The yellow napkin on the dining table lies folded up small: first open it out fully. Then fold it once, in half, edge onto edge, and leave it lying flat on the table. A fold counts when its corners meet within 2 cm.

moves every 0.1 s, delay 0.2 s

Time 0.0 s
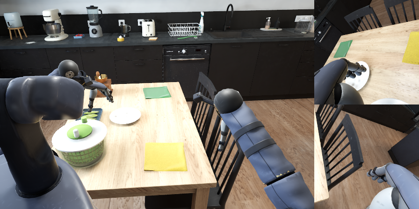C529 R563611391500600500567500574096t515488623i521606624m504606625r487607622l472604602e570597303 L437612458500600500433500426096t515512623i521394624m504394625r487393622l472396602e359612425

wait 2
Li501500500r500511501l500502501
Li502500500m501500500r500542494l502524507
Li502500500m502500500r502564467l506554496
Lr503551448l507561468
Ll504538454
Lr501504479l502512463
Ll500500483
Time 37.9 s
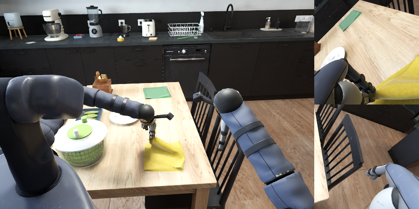C529 R563611391500600500567500574096t515488623i524605624m506606625r490540566l479539560e570597303 L494659459500600501495501400000t515462626i523452625m507450627r490459562l479460557e415590441

L496519503
L498514502
L499508501
hold
hold
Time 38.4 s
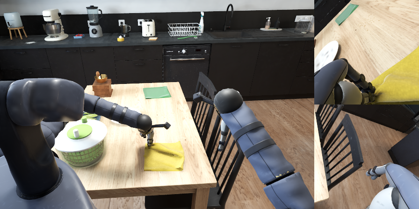C529 R563611391500600500567500574096t515488623i524605624m506606625r490540566l479539560e570598304 L491672461500600501495501400000t515462626i523452625m507450627r490459562l479460557e414597442

hold
Lt501493498i500499500m500502498
Lt501501499i501491502m500493499r500500502l500501501
Lt500510498i501483501m500482500r500501503l500500502
Lt501513499i501480501m500482500r500501503l500500502
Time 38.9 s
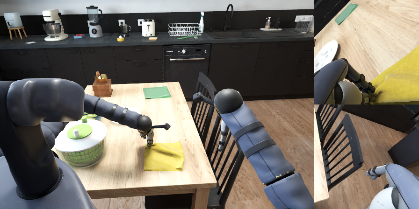C529 R563611391500600500567500574096t515488623i524605624m506606625r490540566l479539560e570598304 L491672462500600501495501400000t515462626i523452625m507450627r490459562l479460557e414597442

Lt500512499m500487499r500500502
Li500492499r500500501
Ll501501501
hold
hold
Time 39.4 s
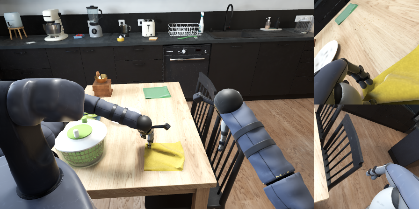C529 R563611391500600500567500574096t515488623i524605624m506606625r490540566l479539560e570598304 L491672462500600501495501400028t515474624i524432626m507432625r490459565l478460559e414597442

hold
hold
hold
L492498497
L485496494
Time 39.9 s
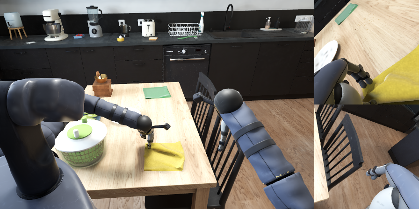C529 R563611391500600500567500574096t515488623i524605624m506606625r490540566l479539560e570598304 L491672462500600501495501400030t515476624i524431625m507431625r490460566l479461560e414597442

L488496495
hold
hold
hold
L500500500
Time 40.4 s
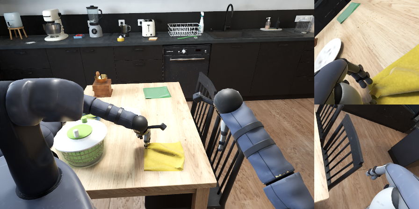C529 R563611391500600500567500574096t515488623i524605624m506606625r490540566l479539560e570598304 L487671460500600501495501400030t515476624i524431625m507431625r490460566l479461560e410596442

Lt500496500i500505500m500504500
Lt500495500
Li500506500m500504500
Lt500496500i500506500m500504500
Lt500497500i500506500m500504500
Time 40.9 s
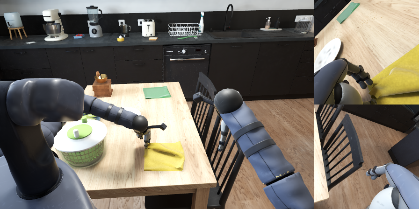C529 R563611391500600500567500574096t515488623i524605624m506606625r490540566l479539560e570598304 L487671460500600501495501400024t515473624i524435626m507433625r490460566l479461560e410596442

Lt500497500i500506500m500504500
Lt500497500i500506500m500505500
Lt500496500i500506499m500505500
Lt500496500i499506499m500505500
Lt500496500i499506500m500505500
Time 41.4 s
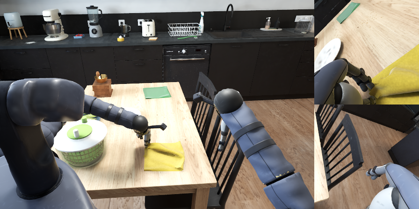C529 R563611391500600500567500574096t515488623i524605624m506606625r490540566l479539560e570598304 L487671460500600501495501400012t515468624i524443626m507439625r490460566l479461560e410596442

Lt500496500m500505500
Lt500496500i500505499m500505500
Lt500496500m500505500
Lt500495500m500505500
Lt500494500m500505500
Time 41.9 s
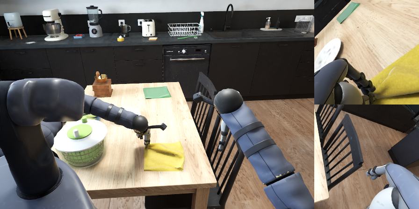C529 R563611391500600500567500574096t515488623i524605624m506606625r490540566l479539560e570598304 L487671460500600501495501400000t515463624i524450626m507447625r490460566l479461560e410596442

Lt500493500
Lt500492499
Li499501500
Lt501489496i498504498m499505497r500500499l500500499
Lt502484494i497507497m498508496r500500497l500500497
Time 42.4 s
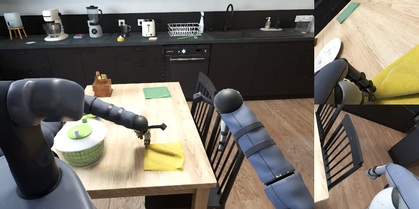C529 R563611391500600500567500574096t515488623i524605624m506606625r490540566l479539560e570598304 L487671460500600501495501400000t514461626i525450625m507452626r490460566l479461560e410596442

Lt502482493i497509497m498509495l501500497
Lr500500497
Lr500500497l501499497
hold
Lr500500497l500500498
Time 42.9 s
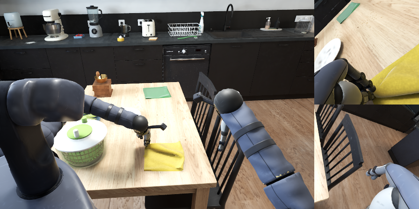C529 R563611391500600500567500574096t515488623i524605624m506606625r490540566l479539560e570598304 L487671460500600501495501400000t514459625i524450626m505453626r490460563l479461557e410596442

L500499500r500500497l500500498
L501495500l500500498
L503489499r500499498l500499498
L504483498
L505480498r499499498l500499499
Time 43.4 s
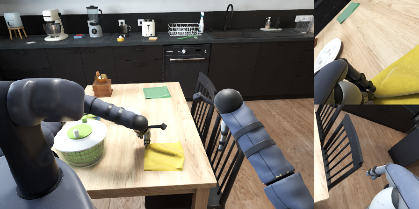C529 R563611391500600500567500574096t515488623i524605624m506606625r490540566l479539560e570598304 L487671460500600501495501400000t514459625i524450626m505453626r490460559l479460553e410596442

L506477499r499499499l500499499
L506478499e503487499
L504486499r500498499
L501495499
hold
